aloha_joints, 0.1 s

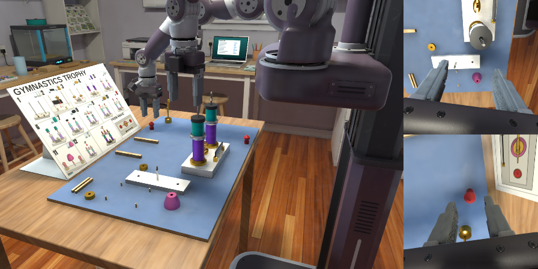R joints 0 90 -5 49 0 47 91, 602 -187 75, 0 0 -100, 100 -1 0, 42. L joints -19 10 38 114 1 18 95, 331 93 246, 0 -1 -100, -97 23 0, 68. Torso joints 806. Base. Camera 40 790 471, 30 -86 -40, -94 -33 0
[-0.337, 0.170, 0.664, 1.993, 0.021, 0.310, 1.658, 0.72, -0.004, 1.563, -0.089, 0.855, 0.001, 0.814, 1.584, 0.45, 0.806, 0.000, 0.000, 0.000]

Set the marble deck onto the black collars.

[-0.264, 0.201, 0.661, 1.961, 0.000, 0.315, 1.451, 0.72, -0.005, 1.561, -0.088, 0.857, 0.000, 0.813, 1.584, 0.45, 0.806, 0.000, 0.000, 0.000]
